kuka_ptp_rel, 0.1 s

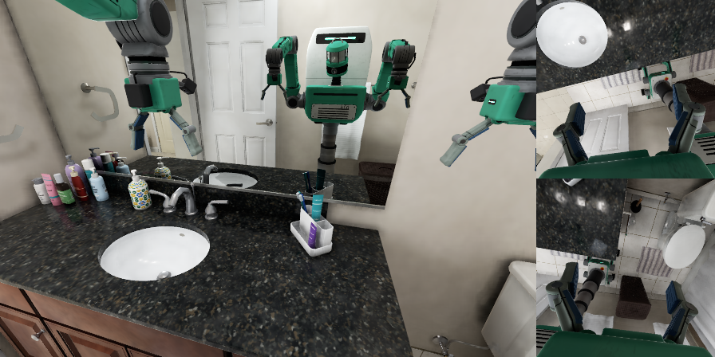R joints 146 -2 6 67 -2 -79 6, 587 -238 395, 0 0 -100, 0 -100 0, 116. L joints 163 4 -5 91 -2 -71 -5, 487 343 403, 0 0 -100, 0 -100 0, 116. Torso joints 369. Base. Camera 132 27 546, 87 26 -42, 28 -96 0

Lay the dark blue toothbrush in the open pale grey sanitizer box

R: PTP_REL {A1 -0.45, A2 0.04, A3 -0.04, A4 -0.56, A5 -0.02, A6 -0.20, A7 -0.07}
L: PTP_REL {A1 -0.39, A2 -0.06, A3 0.07, A4 -0.42, A5 0.04, A6 -0.13, A7 0.05}
SET_base({forward 3.7, left 0.4, turn_left -0.51})
